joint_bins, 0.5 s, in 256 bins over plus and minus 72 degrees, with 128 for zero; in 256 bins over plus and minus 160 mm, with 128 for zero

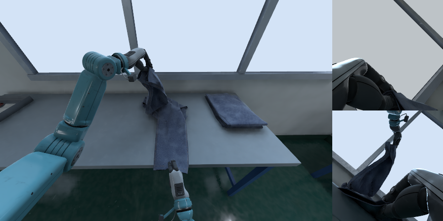R joints -5 14 -52 99 -113 -49 112, 395 -23 22, 87 14 -47, 46 6 88, 0, tips 14 40 126, 22 50 126, 6 51 127. L joints 65 16 -25 95 34 -58 12, 673 78 380, 60 -37 -71, -65 31 -70, 0, tips 17 -40 125, 22 -53 126, 6 -47 126. Torso joints 291. Base. Head 0 40. Camera 159 0 556, 77 0 -64, 0 -100 0

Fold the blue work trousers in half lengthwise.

128 127 127 125 127 125 130 0 128 119 133 129 135 132 128 132 130 128 128 128 128 128 128 128 0 128 128 128 128 128 128 128 128 128 128 128 128 128 128 128
